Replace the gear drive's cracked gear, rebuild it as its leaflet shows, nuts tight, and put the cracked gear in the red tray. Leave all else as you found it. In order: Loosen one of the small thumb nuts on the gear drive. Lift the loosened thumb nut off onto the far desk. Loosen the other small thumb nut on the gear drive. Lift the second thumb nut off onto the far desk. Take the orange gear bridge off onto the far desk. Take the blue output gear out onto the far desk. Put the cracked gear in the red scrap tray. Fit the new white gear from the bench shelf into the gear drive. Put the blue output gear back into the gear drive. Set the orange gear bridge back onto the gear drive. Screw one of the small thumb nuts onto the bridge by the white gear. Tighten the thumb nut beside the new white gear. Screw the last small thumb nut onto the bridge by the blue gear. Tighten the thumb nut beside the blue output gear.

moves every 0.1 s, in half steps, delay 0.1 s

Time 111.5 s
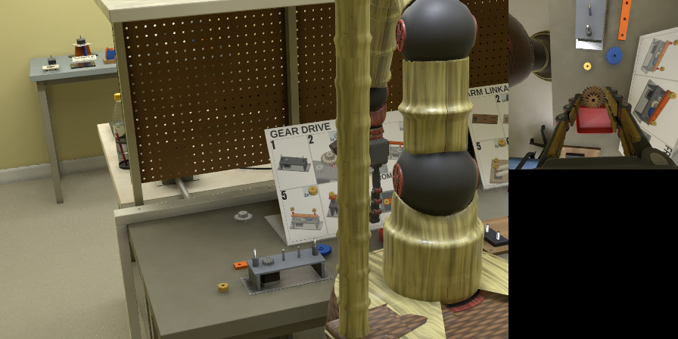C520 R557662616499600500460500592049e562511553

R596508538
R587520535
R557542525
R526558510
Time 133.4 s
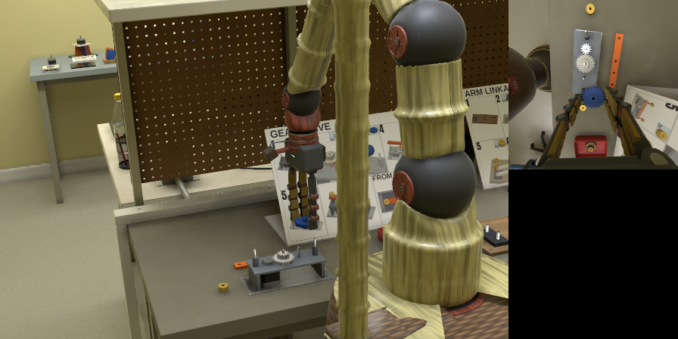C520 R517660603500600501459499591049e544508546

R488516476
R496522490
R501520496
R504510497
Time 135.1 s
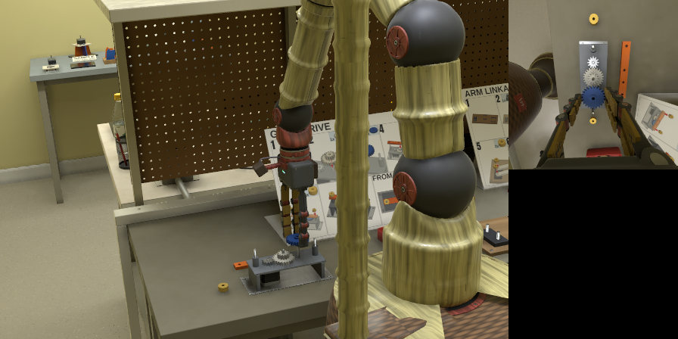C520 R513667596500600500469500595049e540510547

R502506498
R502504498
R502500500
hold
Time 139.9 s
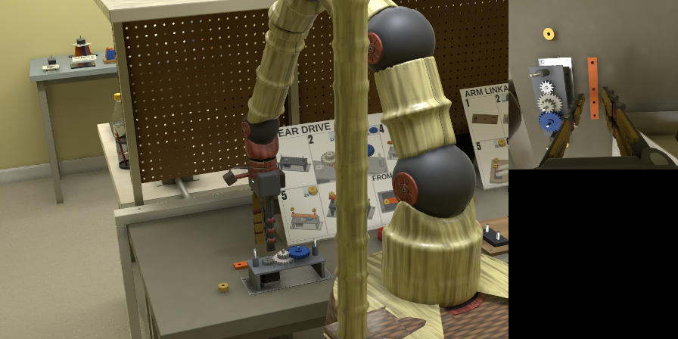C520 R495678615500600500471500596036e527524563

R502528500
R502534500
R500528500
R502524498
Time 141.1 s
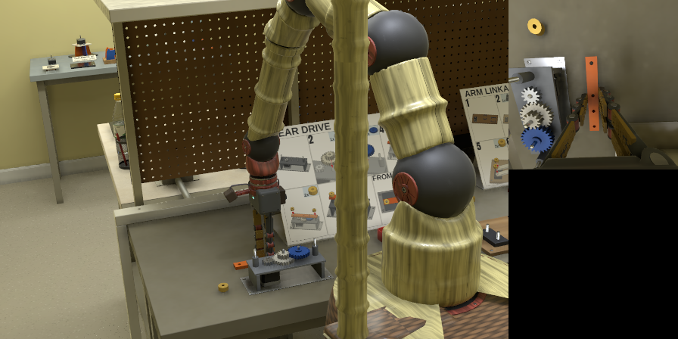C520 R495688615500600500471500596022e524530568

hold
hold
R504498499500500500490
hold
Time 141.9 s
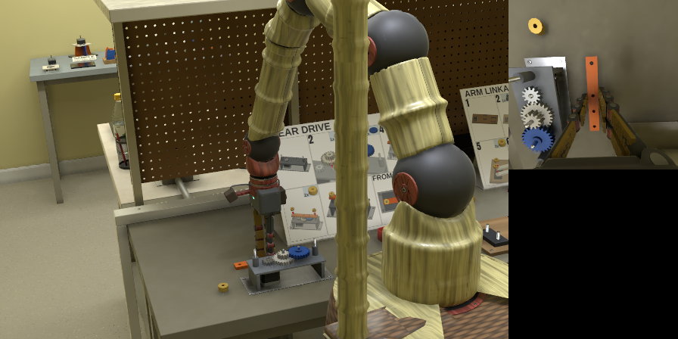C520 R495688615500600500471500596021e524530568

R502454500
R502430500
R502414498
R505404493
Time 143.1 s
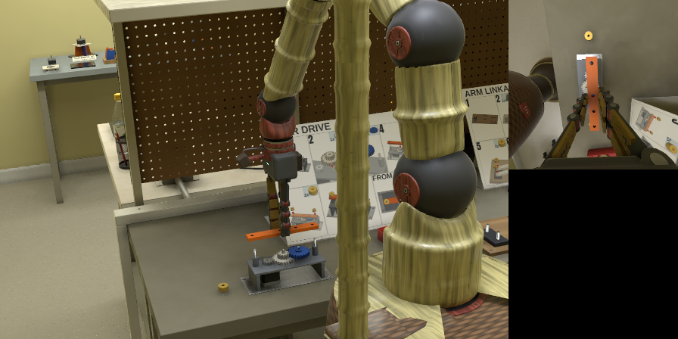C520 R505661595500600500471500596021e538508543

R503516495
hold
R504500497
hold
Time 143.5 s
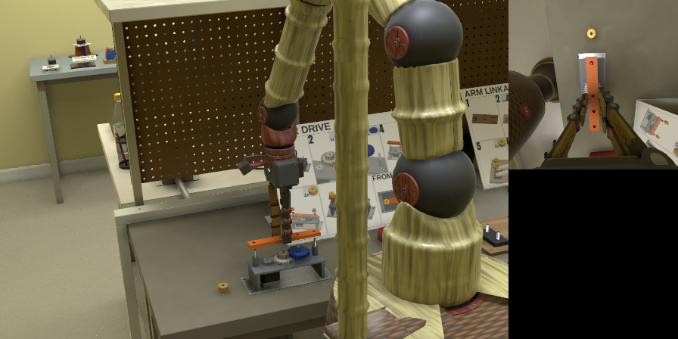C520 R505664594500600500471500596021e537509545

hold
hold
hold
hold
hold
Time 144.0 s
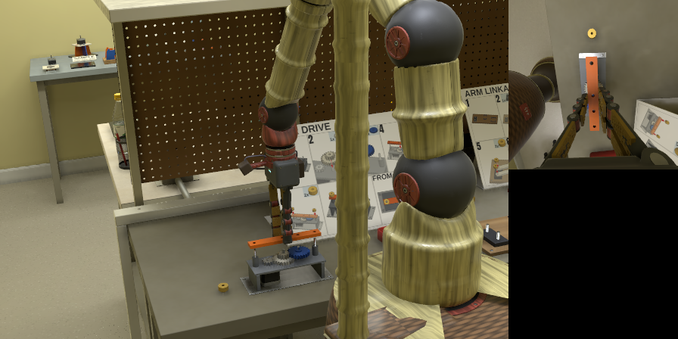C520 R505664594500600500471500596021e537509544

hold
R502504500e492504514
R502510500
R502512500
R502510500
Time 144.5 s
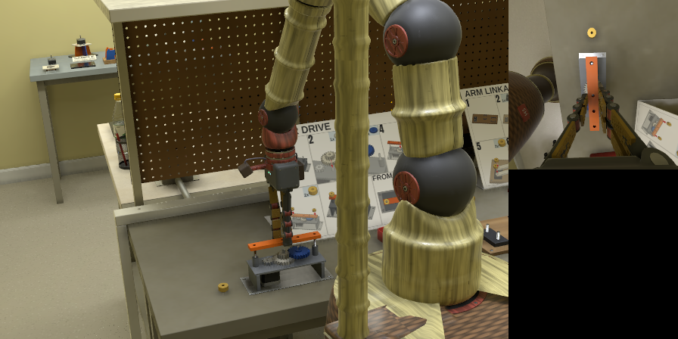C520 R505666594500600500471500596021e536509546

hold
R502498500
hold
hold
R502504500
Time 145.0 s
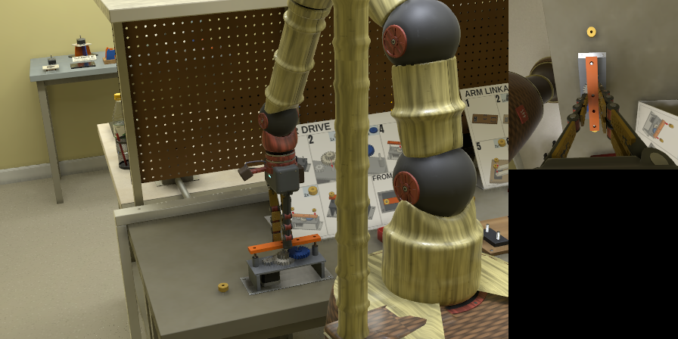C520 R505667594500600500471500596021e536510547

R502512500
R502516500
R502514500
hold
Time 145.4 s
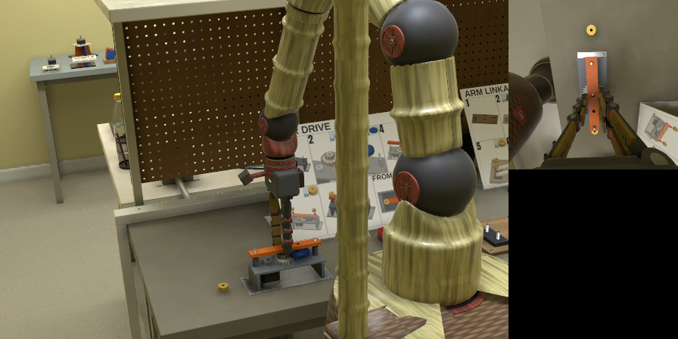C520 R505670594501600500471500596021e534512549

R502500500
hold
hold
R502496500500500500515
hold
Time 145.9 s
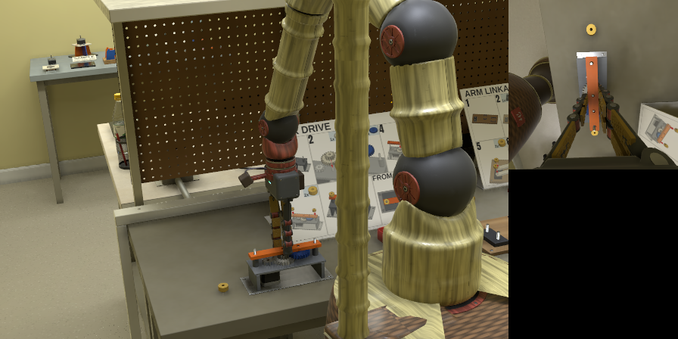C520 R505671594500600500471500596021e534513549

hold
hold
hold
R504496497
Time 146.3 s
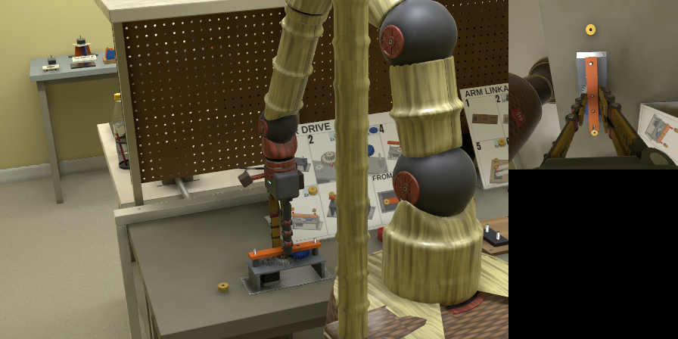C520 R505671594500600500471500596029e534513549

hold
hold
hold
R502478500500486502500
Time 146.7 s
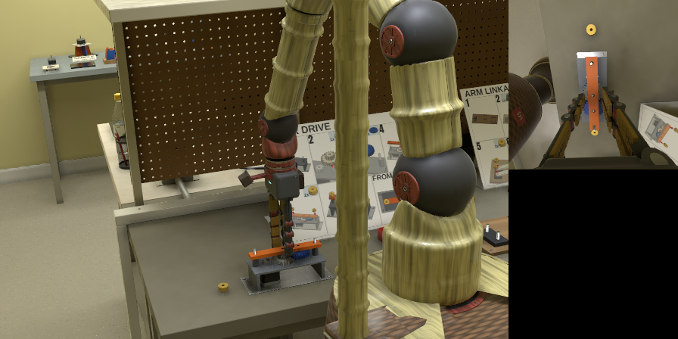C520 R505671594500600500471500596036e534512549

R500462498500468502500
R487458494500442500500
R468468489498420500500
R447480485498406500500
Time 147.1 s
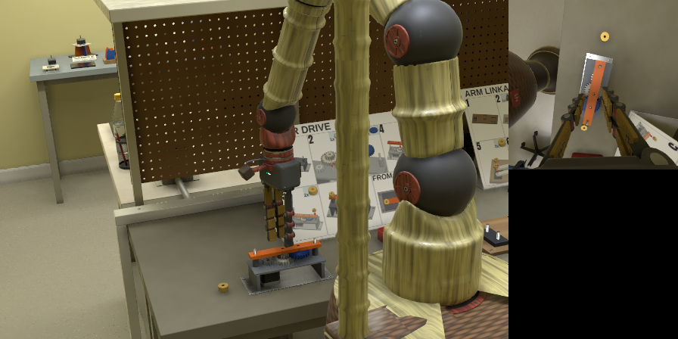C520 R503664593500600500442500582036e536509545

R431492480498398500500
R425498477500396500500
R425498479500396502500
R427498476498394502500
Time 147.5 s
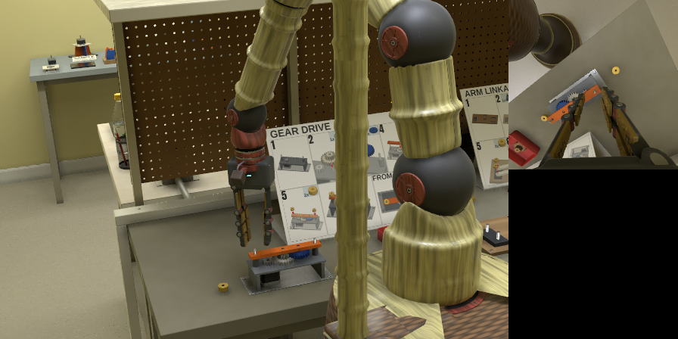C520 R487663589501600500402501519036e529510542

R429500478498394502500
R438510480498396502500
R451520484498400502500
R472534491498410502500
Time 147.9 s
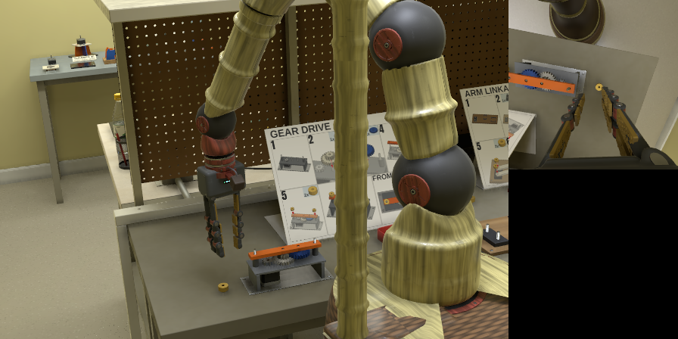C520 R472665584501600501418501443036e521513541

R491542494498422502500
R500540498498444502500
R502532500500464502500
R504526499500482502500
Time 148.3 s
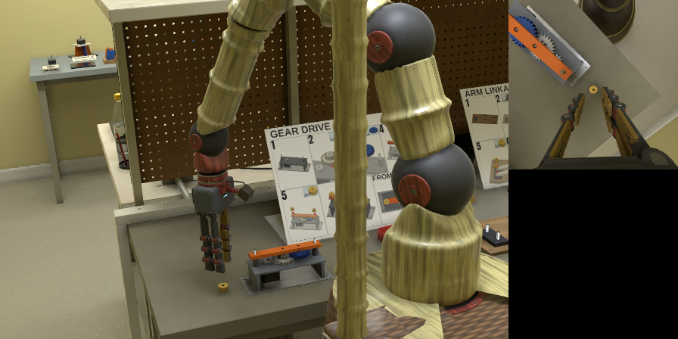C520 R469674584500600500457500410036e515518545

R504520497
R502510500
hold
R502496500
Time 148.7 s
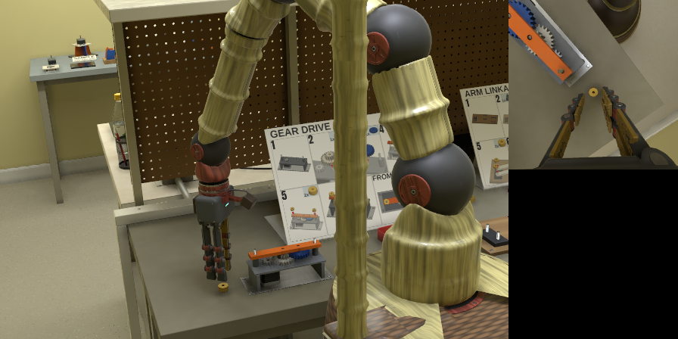C520 R469678584500600500461500408036e513521547

hold
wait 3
R504512497
R504526497
R502530498
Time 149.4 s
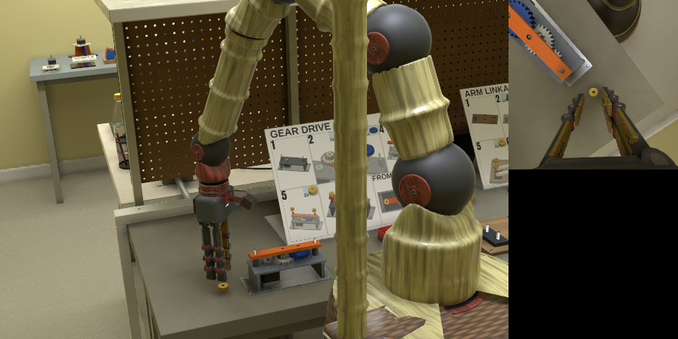C520 R469679584500600500461500408036e512522547

R502526500
R506524497
R504518497500500500477
R502510500
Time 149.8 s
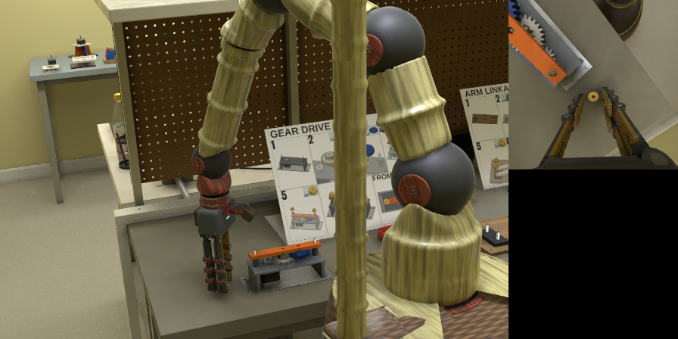C520 R469686583500600500461500408036e509526550

R502504500
hold
hold
hold
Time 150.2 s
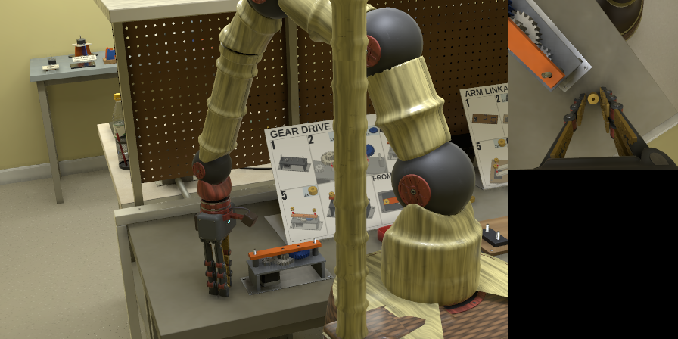C520 R469688583500600500461500408026e508528550

hold
R502478500500488500500
R502460500500472500500
R502448500500448502490
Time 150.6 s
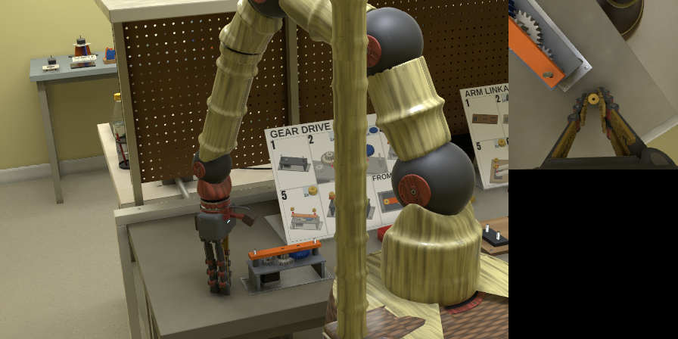C520 R470687583501600500464500407020e509527550

R504446497500426500500
R502438500500408500500
R500434502498400500500
R507436503498396500500
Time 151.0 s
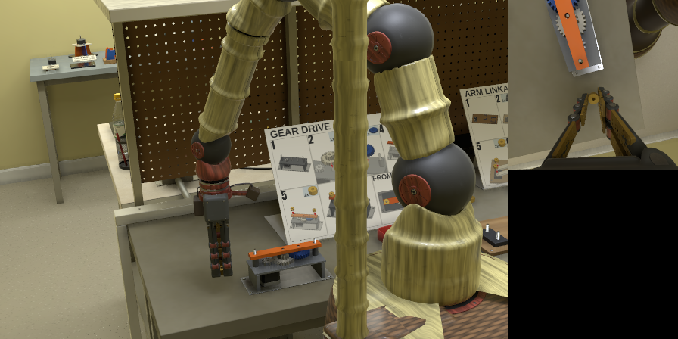C520 R470675583500600501516501401020e514519545

R514442502498396500500
R523452504500396500500
R532464509500394500500
R547478512500394500500
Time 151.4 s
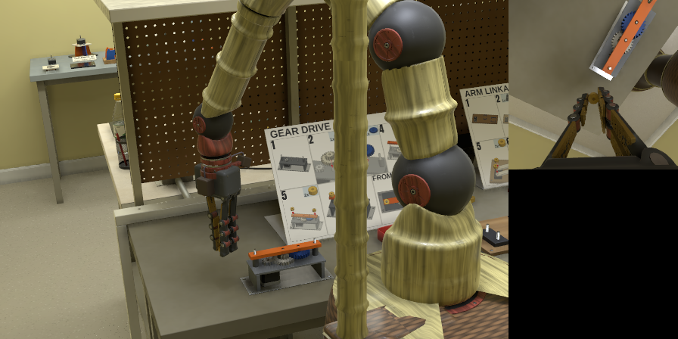C520 R472663584499600500581501441020e521512540

R553486515500398500500
R555492515500408500500
R549496512500420500500
R538502508500438498500
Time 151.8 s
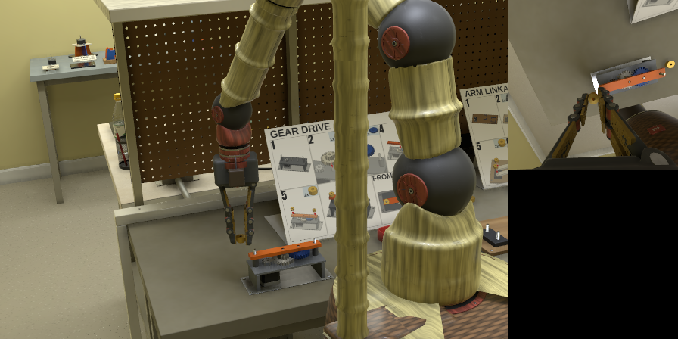C520 R482660587499600500599501513020e528509540

R527508505500456498500
R517514503500478500500
R508516501500492500500
hold
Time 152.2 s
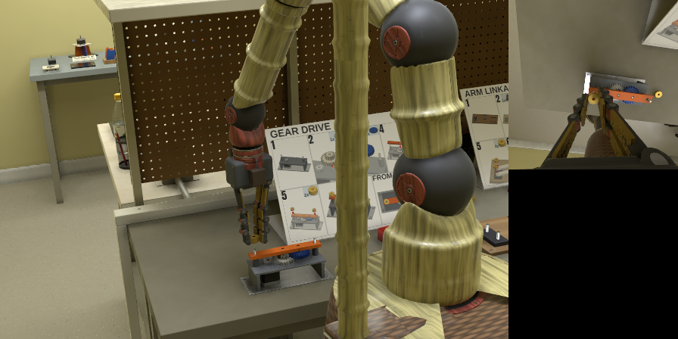C520 R488662589500600500589500545020e530510542

R502500498
hold
hold
hold
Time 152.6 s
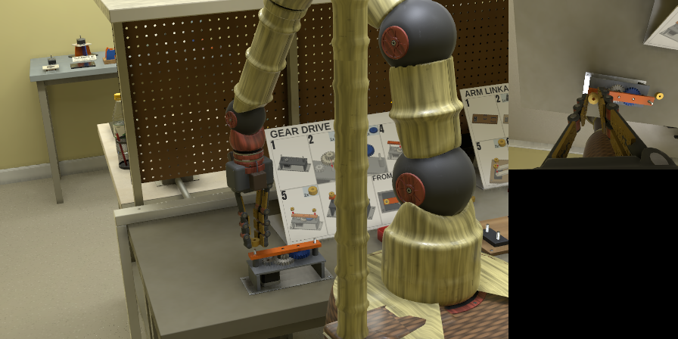C520 R488664589500600500589500546020e529511542

hold
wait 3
R502502500
R502510500
R502512500
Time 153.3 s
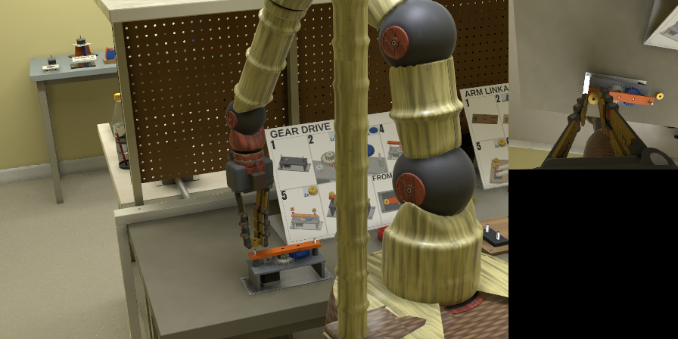C520 R488664589500600500589500546020e529511543

R502510500
hold
R502506500
hold
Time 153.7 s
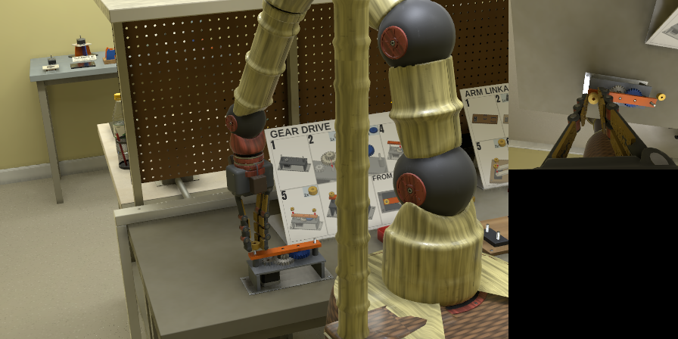C520 R488666589500600500589500546020e528512544

hold
R502500500
R502494500
R502490500
R502484498
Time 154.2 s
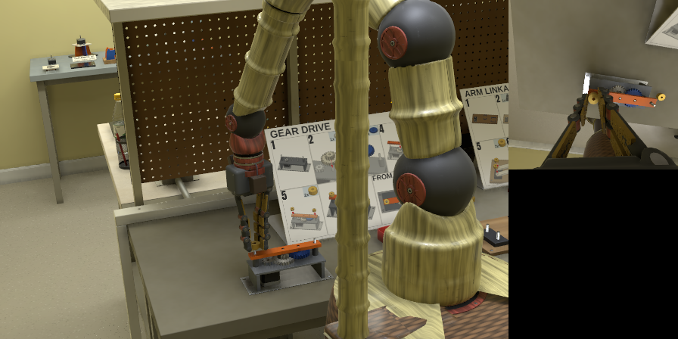C520 R488666589500600500589500546020e528512544

R504486497
hold
hold
hold
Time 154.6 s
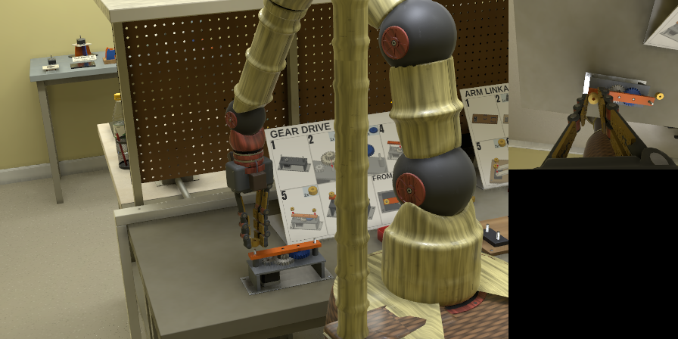C520 R488664589500600500589500546020e529511543

hold
hold
hold
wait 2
R500502502
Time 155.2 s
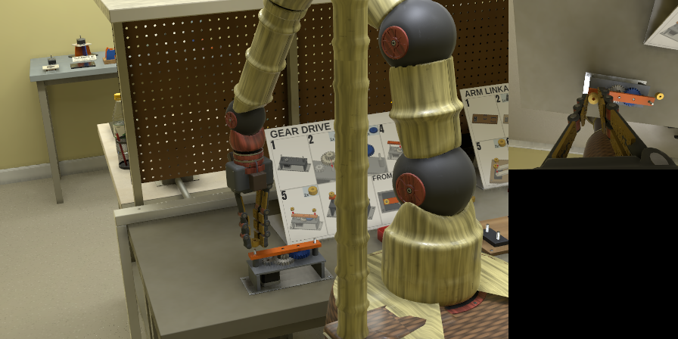C520 R488664589500600500589500546020e529511543

R500508502
R502512502
R502510500
hold
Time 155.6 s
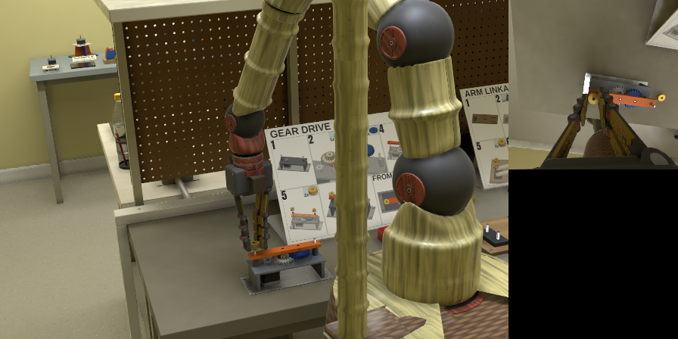C520 R488666589500600499589500546020e528512544

hold
R502500500
R502494500
R502490500
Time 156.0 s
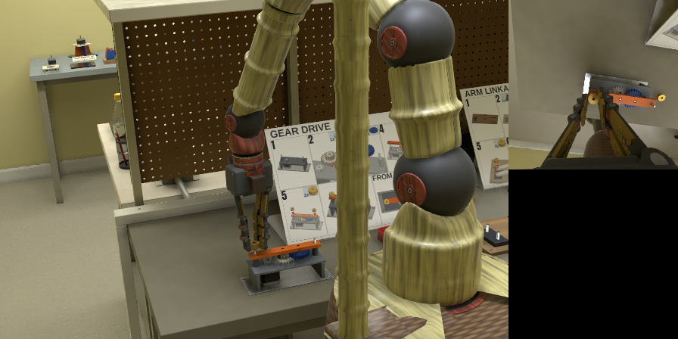C520 R488666589500600500589500546020e528512544

R504484499
hold
hold
R502498498
